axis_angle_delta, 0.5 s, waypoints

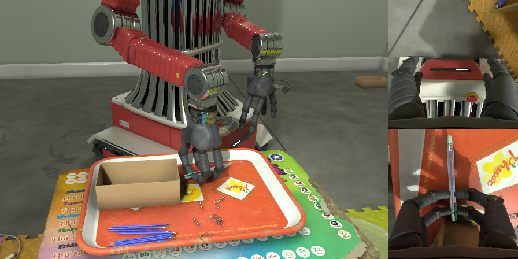R 361 -371 251, -2 -4 -100, 93 -36 0, 4, tips 18 -11 130, 18 9 129, -18 10 130, -18 -11 130. L 326 -9 266, -1 0 -100, 0 -100 0, 126, tips 18 74 147, 18 -74 147, -18 -74 147, -18 74 147. Camera 757 -922 703, -54 72 -43, 79 61 1

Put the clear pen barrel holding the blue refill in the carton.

right position: -0.3 -0.8 7.0; rotation: -0.70 0.50 -0.50 7.5; gripper: 0.0; thumb: 0.0 0.4 -0.2; index: 0.0 -0.7 -0.4; middle: 0.0 -0.8 -0.4; ring: 0.0 0.7 -0.4
